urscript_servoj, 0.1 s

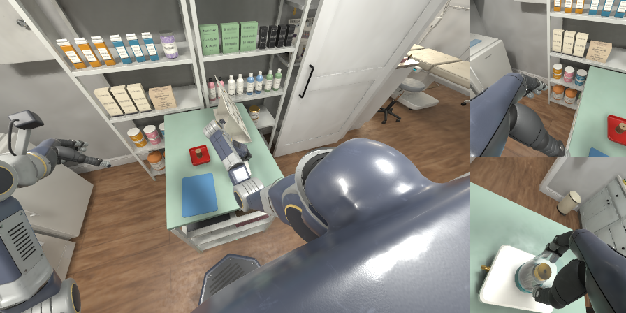R joints 4 37 5 58 -37 -111 112, 484 -361 110, 1 -1 -100, -61 -79 0, 48, tips 15 14 124, 24 78 125, 5 77 125, -10 42 56, -22 42 51. L joints 21 48 -30 108 26 -95 59, 559 114 411, 24 -54 -81, -93 -35 -4, 96, tips 15 12 123, 21 -106 124, 4 -106 125, -13 -107 122, -28 -104 102. Torso joints 765. Base. Head -36 52. Camera 94 -44 760, 50 -37 -79, -59 -81 0
servoj([0.0641, 0.6395, 0.0915, 1.0177, -0.6515, -1.9338, 1.9577]) # right
rq_move(127) # right
set_thumb([0.015, 0.014, 0.124]) # right
set_index([0.024, 0.078, 0.125]) # right
set_middle([0.005, 0.077, 0.125]) # right
set_ring([-0.010, 0.042, 0.056]) # right
set_little([-0.022, 0.042, 0.051]) # right
servoj([0.3708, 0.8379, -0.5187, 1.8846, 0.4496, -1.6568, 1.0246]) # left
rq_move(0) # left
set_thumb([0.015, 0.012, 0.123]) # left
set_index([0.021, -0.106, 0.124]) # left
set_middle([0.004, -0.106, 0.125]) # left
set_ring([-0.013, -0.107, 0.122]) # left
set_little([-0.028, -0.104, 0.102]) # left
set_torso([0.765])
set_base([0.000, 0.000, 0.0000])
set_head([-0.6341, 0.9021])

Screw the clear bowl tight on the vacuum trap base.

servoj([0.0642, 0.7484, 0.1745, 0.8529, -0.6359, -2.0001, 2.1794]) # right
rq_move(167) # right
set_thumb([0.017, 0.041, 0.119]) # right
set_index([0.022, 0.064, 0.123]) # right
set_middle([0.006, 0.063, 0.122]) # right
set_ring([-0.010, 0.042, 0.057]) # right
servoj([0.3713, 0.8381, -0.5179, 1.8856, 0.4511, -1.6582, 1.0244]) # left
set_base([0.000, 0.000, 0.0001])
set_head([-0.6344, 0.9003])
